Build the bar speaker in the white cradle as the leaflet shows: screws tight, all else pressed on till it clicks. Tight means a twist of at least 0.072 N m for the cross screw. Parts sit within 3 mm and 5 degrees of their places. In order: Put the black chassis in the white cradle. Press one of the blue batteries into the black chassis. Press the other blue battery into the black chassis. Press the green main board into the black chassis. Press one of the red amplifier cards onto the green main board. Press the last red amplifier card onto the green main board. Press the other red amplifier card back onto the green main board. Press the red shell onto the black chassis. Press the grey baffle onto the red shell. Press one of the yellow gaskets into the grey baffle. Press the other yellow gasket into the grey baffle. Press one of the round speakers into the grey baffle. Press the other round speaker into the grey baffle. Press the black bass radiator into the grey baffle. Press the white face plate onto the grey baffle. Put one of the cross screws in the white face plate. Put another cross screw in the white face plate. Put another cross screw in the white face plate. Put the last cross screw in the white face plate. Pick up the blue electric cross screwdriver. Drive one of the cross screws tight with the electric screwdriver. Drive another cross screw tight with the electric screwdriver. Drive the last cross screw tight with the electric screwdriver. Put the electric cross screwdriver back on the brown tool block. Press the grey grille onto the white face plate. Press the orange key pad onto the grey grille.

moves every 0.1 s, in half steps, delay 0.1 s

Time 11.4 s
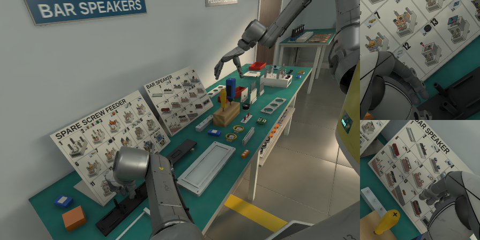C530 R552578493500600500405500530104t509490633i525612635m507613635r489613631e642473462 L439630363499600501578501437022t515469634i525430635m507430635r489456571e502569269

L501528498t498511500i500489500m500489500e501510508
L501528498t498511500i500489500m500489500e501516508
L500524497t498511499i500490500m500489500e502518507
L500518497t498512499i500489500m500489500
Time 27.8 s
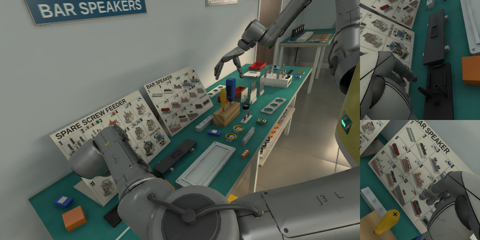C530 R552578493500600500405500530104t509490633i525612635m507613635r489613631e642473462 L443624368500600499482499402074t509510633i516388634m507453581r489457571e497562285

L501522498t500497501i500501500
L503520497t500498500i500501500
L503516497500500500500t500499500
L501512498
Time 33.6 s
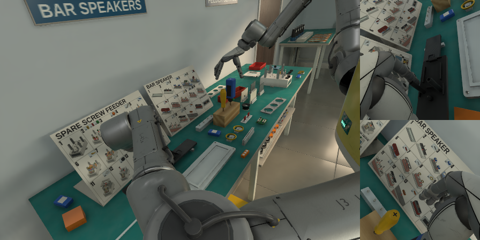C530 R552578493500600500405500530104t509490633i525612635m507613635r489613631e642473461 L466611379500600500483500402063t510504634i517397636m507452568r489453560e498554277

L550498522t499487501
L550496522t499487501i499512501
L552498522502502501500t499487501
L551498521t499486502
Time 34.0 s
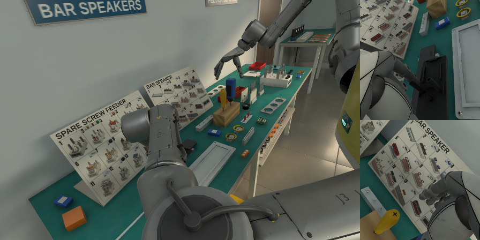C530 R552578493500600500405500530104t509490633i525612635m507613635r489613631e642473463 L475610384499600500482500402063t510504634i517398636m507452568r489453560e497553277

L551498521t500486502i500511501
L551498521t499486502
L551498521t499486502
L551498521t499487502
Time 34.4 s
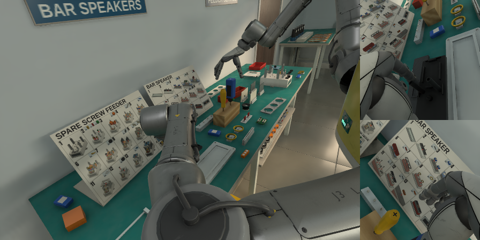C530 R552578493500600500405500530104t509490633i525612635m507613635r489613631e642473462 L486611389499600500482500402063t510503634i516397636m507452568r489453560e497553279

L551498521t499487502e497498519
L551498521t499487502
L551498521t499487501
L551498521t499487501
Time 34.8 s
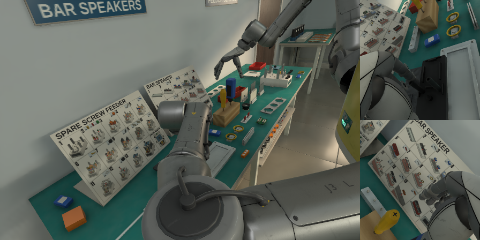C530 R552578493500600500405500530104t509490633i525612635m507613635r489613631e642473462 L497610394499600500482500402063t510503635i516397636m507452568r489453560e497553282

L551496521t499487501
L551498521t499487502
L549502519t499487502
L541510517t499487502
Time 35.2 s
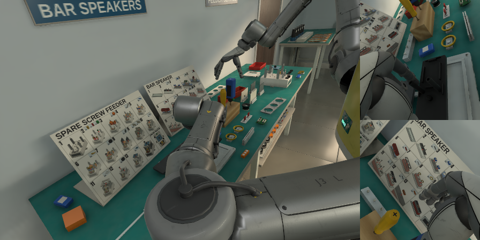C530 R552578493500600500405500530104t509490633i525612635m507613635r489613631e642473462 L507611399499600500482500402063t510503634i516397636m507452568r489453560e496555287

L533520513t499487501
L520530507t499487501
L511534502502502501500t499487501
L504532498t499487502
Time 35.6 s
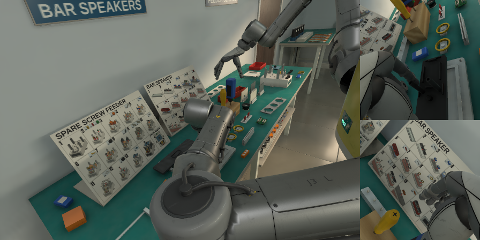C530 R552578493500600500405500530104t509490633i525612635m507613635r489613631e642473462 L512617402499600500481500402063t510503634i516397636m507452568r489453560e497561290

L503528497t499487502
L501522498t499487502
L501516498t499487502
L501512498t499487501
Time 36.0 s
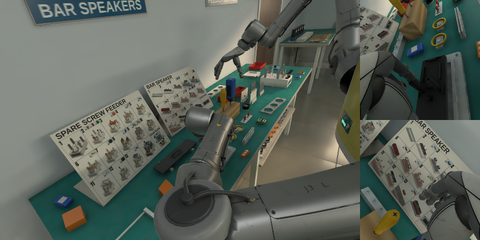C530 R552578493500600500405500530104t509490633i525612635m507613635r489613631e642473462 L512622402499600500481500402063t510503634i516397636m507452568r489453560e497565290

L501508498t499487501
Lt499487501
Lt499487502
Lt499487502
Lt499487502
Lt499487501
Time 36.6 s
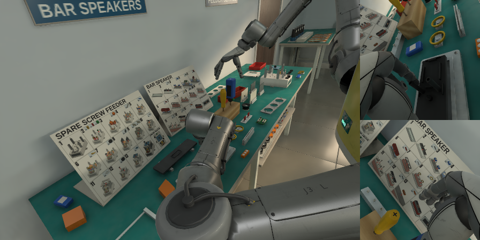C530 R552578493500600500405500530104t509490633i525612635m507613635r489613631e642473462 L512624402499600500481500402063t510503634i516397636m507452568r489453560e498566290

Lt499487501
Lt499487501
L503500497499498502500t499487502
L501502496t499487502
L501504496t499487502
L501504496t499487501
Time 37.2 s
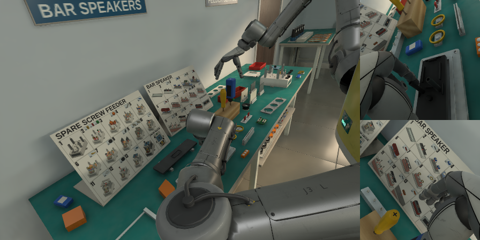C530 R552578493500600500405500530104t509490633i525612635m507613635r489613631e642473462 L512624401498600500482499402063t510503634i516397636m507452568r489453560e498566290

L501504496t499487501
L503504497t499487501
L503504497t499487502
L503504497t499487502
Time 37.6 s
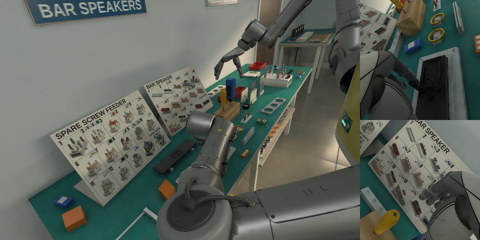C530 R552578493500600500405500530104t509490633i525612635m507613635r489613631e642473462 L512626401498600500482499402063t510503634i516397636m507452568r489453560e498567290

Lt499487502
L500498497t499487501
Lt499487501
Lt498487501
Lt498487502
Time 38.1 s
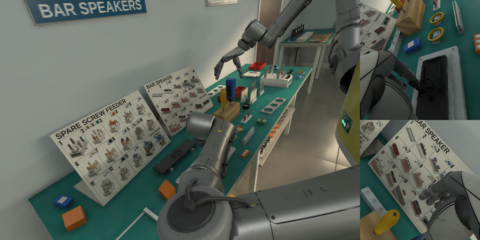C530 R552578493500600500405500530104t509490633i525612635m507613635r489613631e642473462 L512626401498600500482499402063t510503634i516397636m507452568r489453560e498567290

Lt498487502
Lt498487502
L501498498t498487501
L503498500t498487501
L503500500t498487501
L501502498t498487502
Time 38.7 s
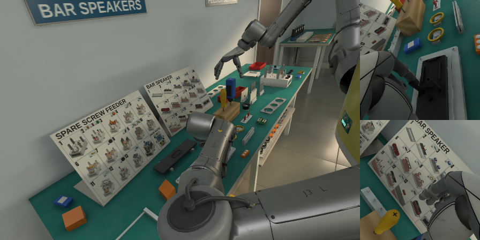C530 R552578493500600500405500530104t509490633i525612635m507613635r489613631e642473462 L512626401498600500482499402063t510503634i516397636m507452568r489453560e498567290

L501502498t498487502
L501502498t498487502
Lt498487501
L503502497t498487501
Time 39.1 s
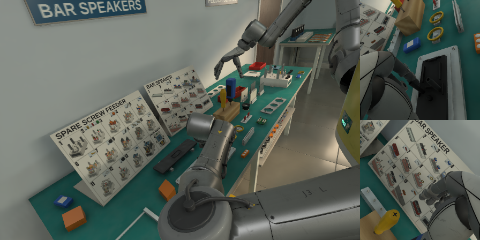C530 R552578493500600500405500530104t509490633i525612635m507613635r489613631e642473462 L512627401498600500482499402063t510503635i516397636m507452568r489453560e498568290

L503502497t498487501
L501502498t498487501
Lt498487501
Lt498487502
Lt498487502
Lt498487502i501511502
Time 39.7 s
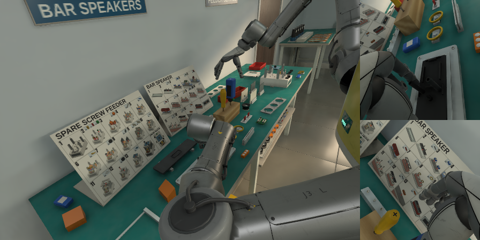C530 R552578493500600500405500530104t509490633i525612635m507613635r489613631e642473462 L512628401498600500482500402063t510504634i517397636m507452568r489453560e498569290

Lt498486501
Lt498486501
Lt498487501
Lt498487501
L501502498t498487501
L501504498t498487501
L503504497499500502500t499487501i500511501
L501506496t499486502
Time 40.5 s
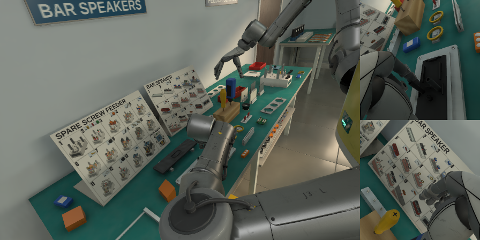C530 R552578493500600500405500530104t509490633i525612635m507613635r489613631e642473462 L512628402498600500482500402063t510503634i517397636m507452568r489453560e498569290

L500506497t499487502
L501506498t499487502
Lt499487502
Lt499486502
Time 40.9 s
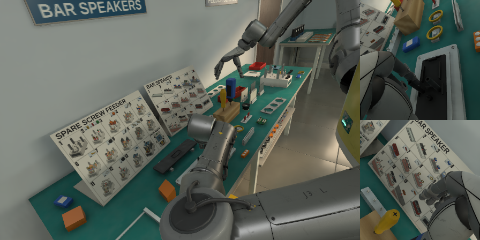C530 R552578493500600500405500530104t509490633i525612635m507613635r489613631e642473462 L512628402497600500482499402063t510503634i517398636m507452568r489453560e498569290

Lt499486502
Lt499486501
Lt499486501
Lt499487501
L500504497t499486502
L500500497t499486502
L501498498t499486502
L501496498t499486502
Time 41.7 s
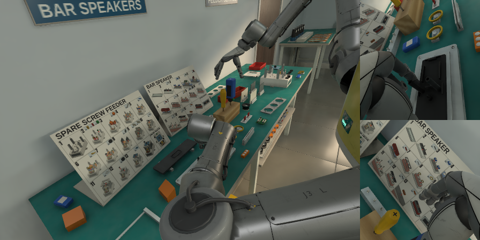C530 R552578493500600500405500530104t509490633i525612635m507613635r489613631e642473462 L512628402497600500482499402062t510503634i517398636m507452568r489453560e498569290

L503494497t499487502
L503494497t499487501e499490502
L501492498t499487501
L501492498t499487501i499511501
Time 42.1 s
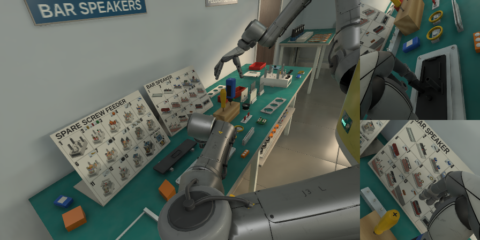C530 R552578493500600500405500530104t509490633i525612635m507613635r489613631e643473463 L512627401498600499482499402062t510503634i517397636m507452568r489453560e498567290

Lt499487502
L500496497t499487502
Lt500487502
Lt500487502
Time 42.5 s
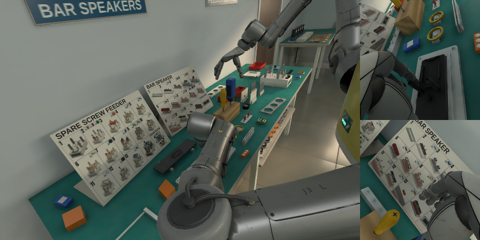C530 R552578493500600500405500530104t509490633i525612635m507613635r489613631e643473463 L512627401498600499482499402062t510503634i516397635m507452568r489453560e498567290

Lt499487502
Lt499487501
Lt499487501
L503498497t499488501i500512502
Lt499488501
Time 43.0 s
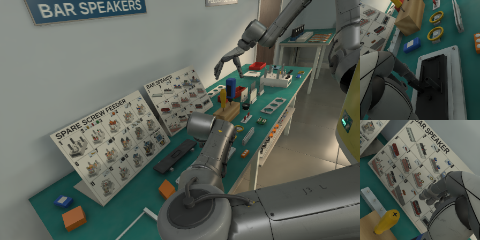C530 R552578493500600500405500530104t509490633i525612635m507613635r489613631e643473463 L512627401498600499482499402062t510502634i516397635m507452568r489453560e498567290

Lt499488502
L503498497502502501500t499488501
Lt499487501
L501500498t499487501
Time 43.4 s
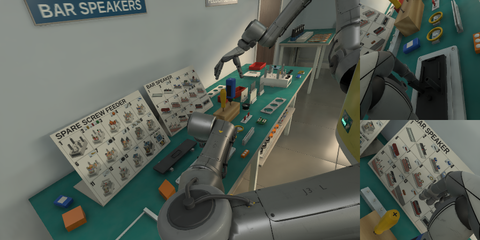C530 R552578493500600500405500530104t509490633i525612635m507613635r489613631e643473463 L513627401497600500481499402062t510503634i516397636m507452568r489453560e498567290

L500502497t499487501
L501502498t499487501
L501502498t499487502
L501502498t499487502
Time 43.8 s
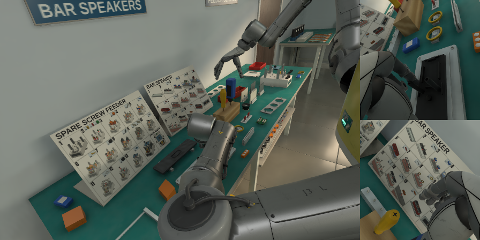C530 R552578493500600500405500530104t509490633i525612635m507613635r489613631e643473463 L512628401497600500481499402062t510503634i516397636m507452568r489453560e498568290

L503502497t499487502
Lt499487501
Lt499487501
Lt499487501
L500500497t499487501
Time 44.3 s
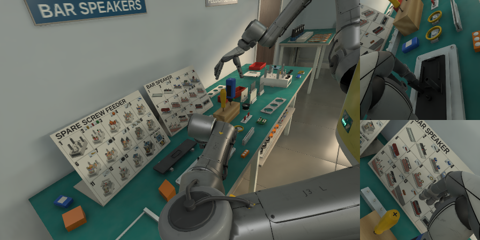C530 R552578493500600500405500530104t509490633i525612635m507613635r489613631e643473463 L512628401497600500481499402062t510503634i516397636m507452568r489453560e498568290

Lt499487501
Lt499487501
L501500498t499487502
Lt499491501i500508501
Lt500497501i500503501
L501498498t500499500i500499500
Lt500501500
Li500499500
hold
Lt500502500i500498500
Lt499503500i500498500
L500496497i500498500
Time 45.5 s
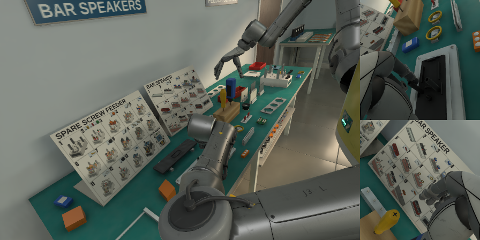C530 R552578493500600500405500530104t509490633i525612635m507613635r489613631e643473463 L512628401497600500481499402070t509508634i516392635m507452568r489453560e498568290

L500484497
L501474496t500499500
L500468497500502500500i500501500
L500472497500504500500t500498500m500501513r500504511
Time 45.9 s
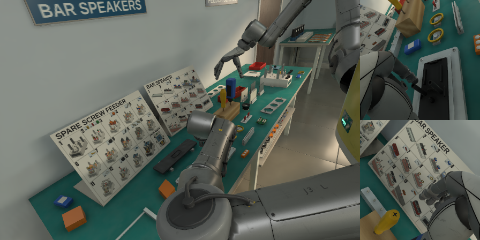C530 R552578493500600500405500530104t509490633i525612635m507613635r489613631e643473463 L512624401497600500481499402070t509508634i516392636m507452568r489453560e498565290

L501480498500510500500t501495500i500503500
L501492498498514499500t501495500i500505500
L501496498498516499500t501495500i500505500
L500496497500516500500t501495500i500504500
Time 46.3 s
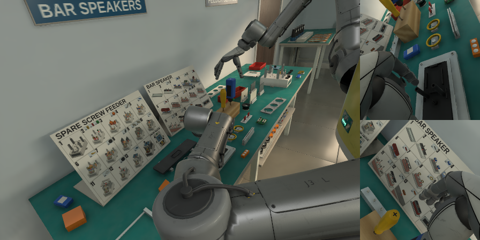C530 R552578493500600500405500530104t509490633i525612635m507613635r489613631e643473463 L512621401498600499472499404061t510502634i516397636m507453580r489457571e497561291

L500496497500516500500t501495500i500504500
L498496499498516499500t501495500i500504500
L500496500500516497500t501495500i500504500
L500496500501516498500t501495500i500504500
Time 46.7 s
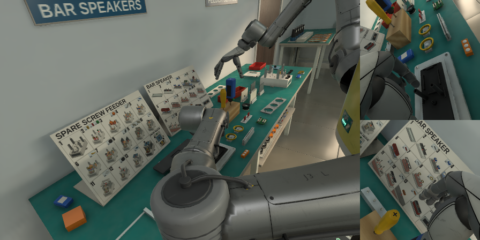C530 R552578493500600500405500530104t509490633i525612635m507613635r489613631e643473463 L512621401498600500460499408052t511495634i516402636m507453581r489457571e496559293

L500496497500516500500t501495500i500504500
L498496496498516499500t501495500i500504500
L500498497498516499500t501495500i500505500e498492514
L498498499500516500500t501496500i500505500e499494513
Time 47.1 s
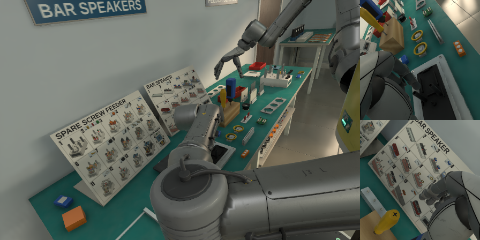C530 R552578493500600500405500530104t509490633i525612635m507613635r489613631e642473462 L511621401499600500449499414043t512489634i517408636m507453581r489457571e496557295

L500496497500516500500t501496500i500505500e499498513
L501496498500516497500t501496500i500505500
L501496498500514497500i500505500
L500496497500510500500i499505500
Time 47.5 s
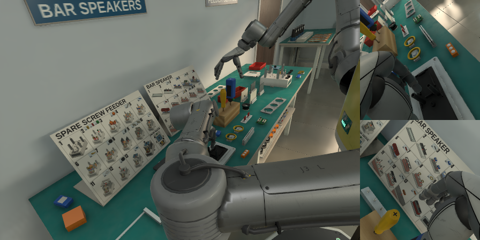C530 R552578493500600500405500530104t509490633i525612635m507613635r489613631e642473462 L511620401500600500440500420035t513485634i517414636m507453581r489457571e496557297

L503498497500506500500t500499500i499505500
Lt500498501i500505500
Lt500498500i500506500
Lt500497500i500506500
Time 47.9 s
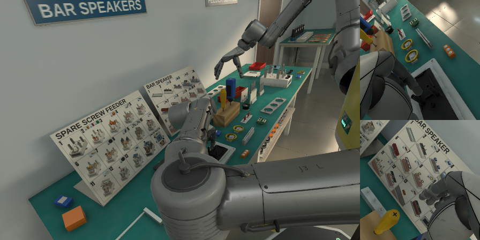C530 R552578493500600500405500530104t509490633i525612635m507613635r489613631e642473462 L511620401500600500437500422029t513482634i516421636m507453580r489457571e496557297

Lt501496500i500506500
Lt501496500i500506500
Lt501496500i500506500
Lt501496500i500506500
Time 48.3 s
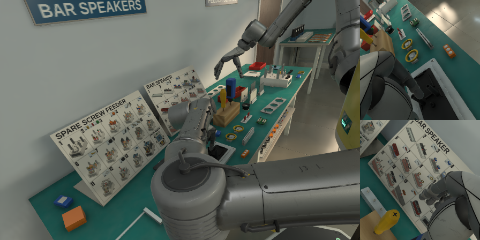C530 R552578493500600500405500530104t509490633i525612635m507613635r489613631e642473462 L511620401500600500437500422022t514478634i516428636m507453580r489457571e496557297

Lt501496500i501506500
Lt501496500i501506500
Lt501496500i501506500
L500500497t501496500i500506500
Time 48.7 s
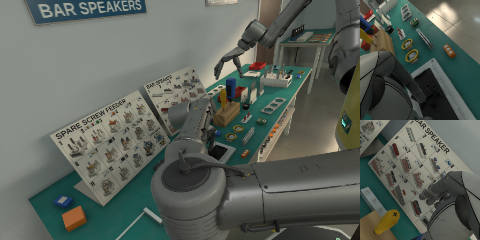C530 R552578493500600500405500530104t509490633i525612635m507613635r489613631e642473462 L511620401500600500437500422013t515473634i517435636m507453581r489457571e496557297

L500506497t501496500i500506500
L501512498t501496500i501506499
L501516498t501495500i501506499
L501520498t501495500
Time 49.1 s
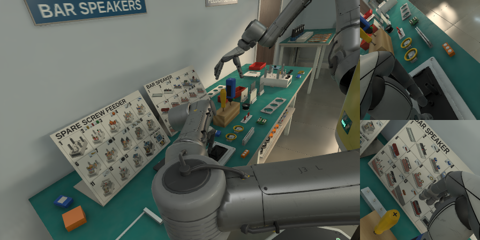C530 R552578493500600500405500530104t509490633i525612635m507613635r489613631e642473462 L511623401500600500437500422004t515468634i518443635m507453581r489457571e496559297

L501526498t501496500
L503526497t501496500i500501500
L503524497t501496500
L500520497t501496500
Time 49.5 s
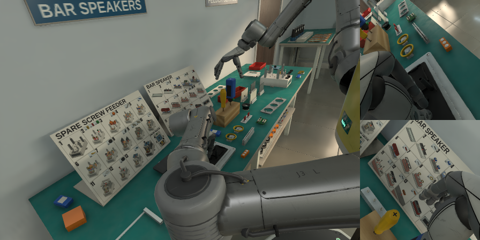C530 R552578493500600500405500530104t509490633i525612635m507613635r489613631e642473462 L511628401500600500437500422000t516463634i518445635m507453581r489457571e497563298

L500516497t501496500
L501510498t501496500
Lt501496500
Lt501496500
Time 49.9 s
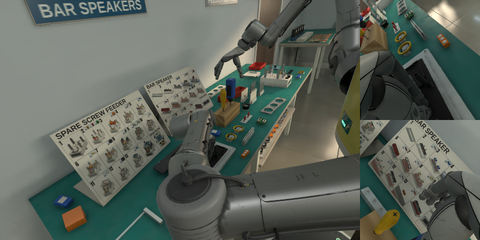C530 R552578493500600500405500530104t509490633i525612635m507613635r489613631e642473462 L511631401500600500437500422000t517459634i518444635m507453580r489457571e497564298

Lt501496500
Lt500497499i500503499
L500502497t502485494i503516494m500500498r500499498
L500504497t503472487i506529486m500500496r500500497
L500508497t505463480i507537477r500500497
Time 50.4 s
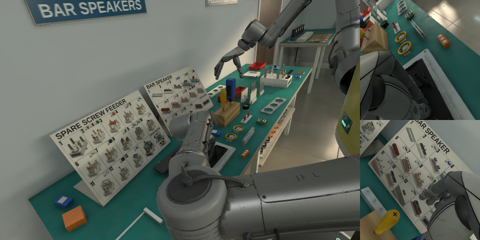C530 R552578493500600500405500530104t509490633i525612635m507613635r489613631e642473462 L511631401500600500437500422000t518456634i520445635m507453579r489456570e497565298

L501510496t504464480m500500497r500500497
L501512496t505464480m500500497r500500497
L501512498t505464480m500500497r500500497
L500508500t505464480m500500497r500499497e499496510
